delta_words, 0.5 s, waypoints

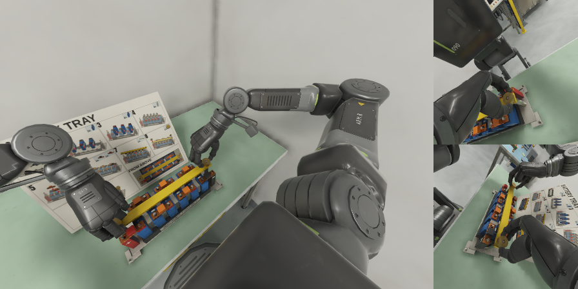R -20 409 294, 0 100 0, -85 0 -53, 22, tips 13 29 124, 24 67 125, 6 64 124, -10 43 56, -22 42 51. L -238 407 95, 0 100 0, -72 0 69, 23, tips 12 -27 124, 25 -65 126, 6 -66 125, -10 -43 56, -22 -41 51. Base. Head -42 45. Camera 530, 3 74 67, 100 -4 0

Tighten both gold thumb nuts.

R near 1 tipaway 0 close 15t508511497i499493498m500498499r500500500l501499501 L down 1 ccw 56 close 2t502500500i499501500m500504500r500503510l501502508 B500500500 E501500
